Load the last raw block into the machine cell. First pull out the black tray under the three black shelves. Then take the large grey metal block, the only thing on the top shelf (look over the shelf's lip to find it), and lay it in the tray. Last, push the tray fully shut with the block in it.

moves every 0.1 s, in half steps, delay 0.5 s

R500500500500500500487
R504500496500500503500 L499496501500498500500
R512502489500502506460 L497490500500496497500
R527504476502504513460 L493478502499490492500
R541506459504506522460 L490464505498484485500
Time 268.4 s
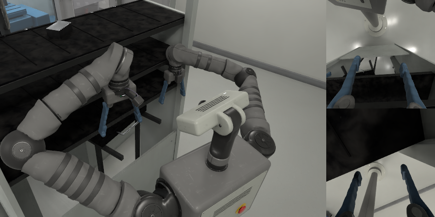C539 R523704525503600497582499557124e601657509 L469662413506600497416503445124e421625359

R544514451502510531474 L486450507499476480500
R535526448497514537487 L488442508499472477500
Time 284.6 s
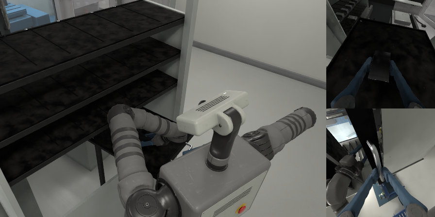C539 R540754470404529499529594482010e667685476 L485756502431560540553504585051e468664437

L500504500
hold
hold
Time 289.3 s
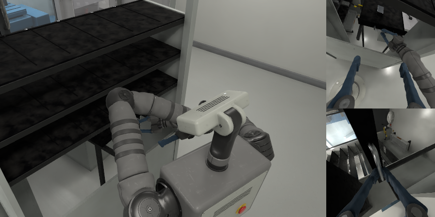C539 R468754517405530494530594482010e608720500 L518720480450572549560488579124e470640430

hold
hold
R503500500
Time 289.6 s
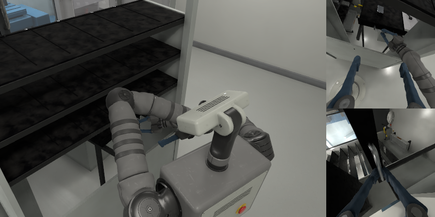C539 R467754517405529495530594482016e608720500 L518720480450572549560488579124e470640430

R511496499
R524494500500500500510
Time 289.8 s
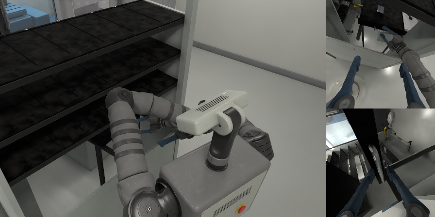C539 R466754517404529495530594482045e607720500 L518720480450572549560488579124e470640430

R551486500
R576480495500500500537
R599472494
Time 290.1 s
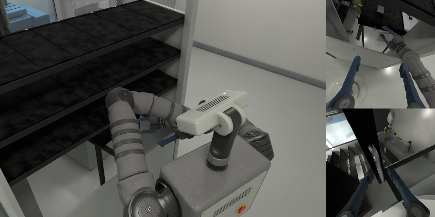C539 R466754517405529495530594482045e607720500 L518720480450572549560488579124e470640430

R610468493500498500540
R613466496500498500536
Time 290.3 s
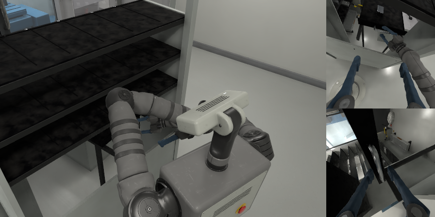C539 R467754517405529495530594482045e609720500 L518720480450572549560488579124e470640430

R612470497500498500532
R589474499
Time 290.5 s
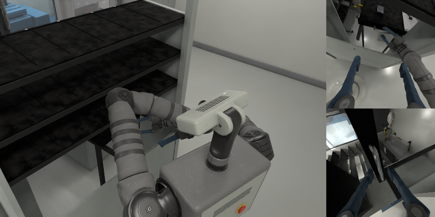C539 R473752517405529495530594482052e614718500 L518720480450572549560488579124e470640430

R562480502
R533488502
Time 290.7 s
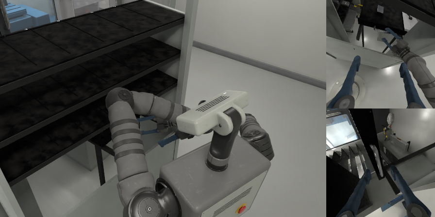C539 R480751517405530495530594482090e623716498 L518720480450572549560488579124e470640430

hold
hold
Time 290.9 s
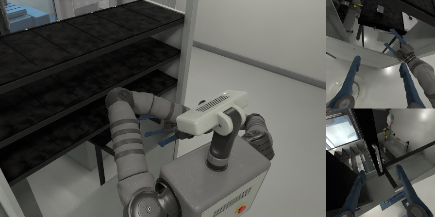C539 R490748517405530495530594482120e632714495 L518720480450572549560488579124e470640430

hold
R500500500
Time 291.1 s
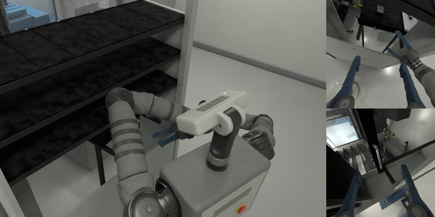C539 R498746517405530495530594482124e638713493 L518720480450572549560488579124e470640430

hold
hold
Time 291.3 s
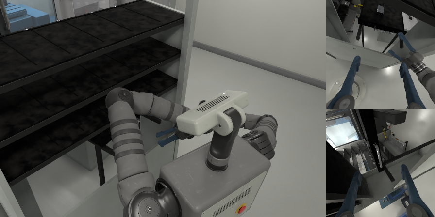C539 R500745517405530495530594482124e639712492 L518720480450572549560488579124e470640430

hold
hold
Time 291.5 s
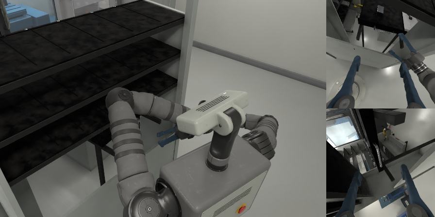C539 R500745517405530495530594482124e640712492 L518720480450572549560488579124e470640430

hold
hold
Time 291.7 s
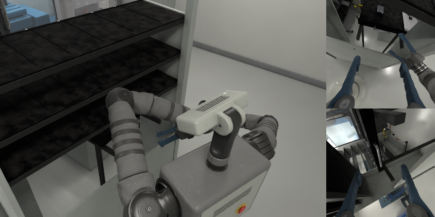C539 R500745517405530494530594482124e640713492 L518720480450572549560488579124e470640430

hold
hold
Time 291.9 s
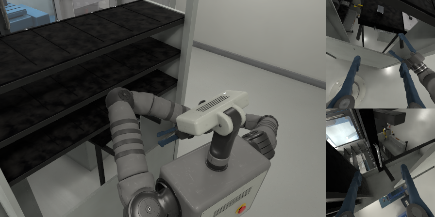C539 R500745517405530494530594482124e640713492 L518720480450572549560488579124e470640430

hold
hold
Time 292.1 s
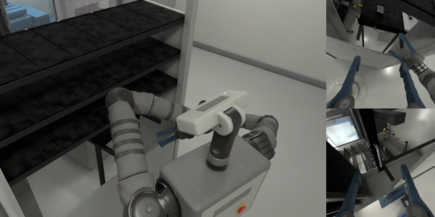C539 R500745517405530494530594482124e640713492 L518720480450572549560488579124e470640430

hold
hold
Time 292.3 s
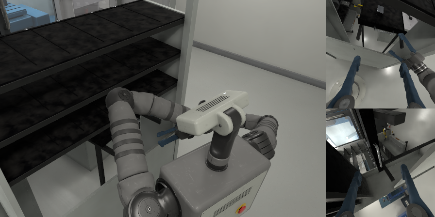C539 R500745517405530494530594482124e640713492 L518720480450572549560488579124e470640430

done
